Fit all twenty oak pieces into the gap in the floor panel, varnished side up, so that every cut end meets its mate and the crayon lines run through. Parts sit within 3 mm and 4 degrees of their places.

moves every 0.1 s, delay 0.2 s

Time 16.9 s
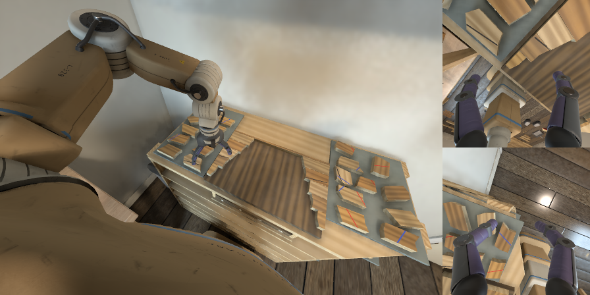C551 R671611261524597496486500401068t500458646i500542647e636528216 L490617336500600501595500533126t500575646i500426647e442524336

R498498499 B498492567
B498491572
B499491577
B499491575
B498491574
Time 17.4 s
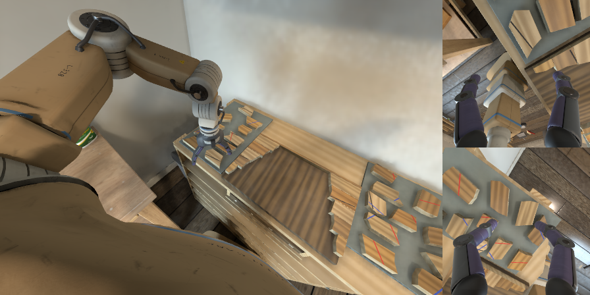C551 R671611261524597496486500401068t500458646i500542647e636528215 L490617336500600501594500533126t500575646i500426647e443524336

B498492572
B499493564
B499493556
B499494546
B499496535
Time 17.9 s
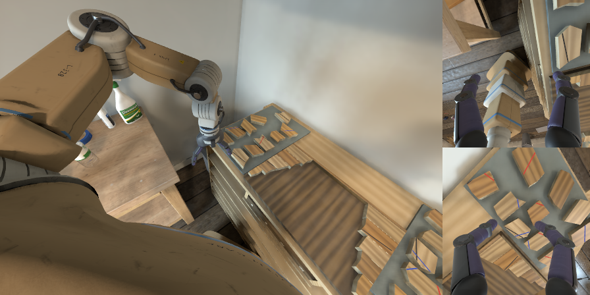C551 R671611261524597496486500401068t500458646i500542647e636528216 L490617336500600501595500533126t500575646i500426647e443524336

B500498522
B500499510
hold
hold
R498499500500503500500 B500500500
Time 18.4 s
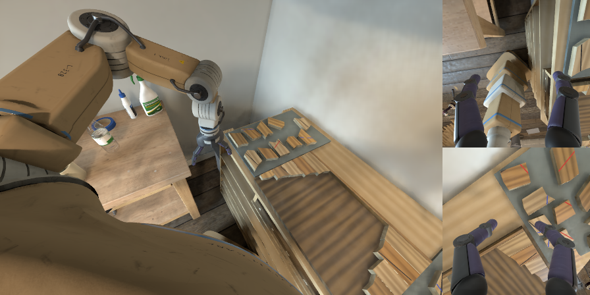C551 R671611261525597496486500401068t500458646i500542647e636528216 L490617336500600501595500533126t500575646i500426647e443524336

R499500500500506501500
R501503496501510502500
R504507491501515503500
R507510486502520505500e498504511
R509511484502523506500e498505512
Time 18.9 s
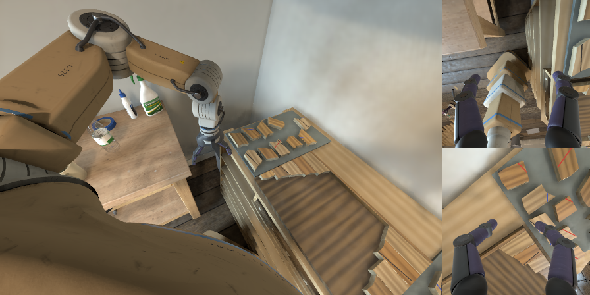C551 R672612261523597495478500403068t500458646i500542647e636529217 L490617336500600501595500533126t500575646i500426647e443524336

R508510484503524505500
R507511483504525505500
R507511483504524504500
R507512483504524504500
R507511483505523504500
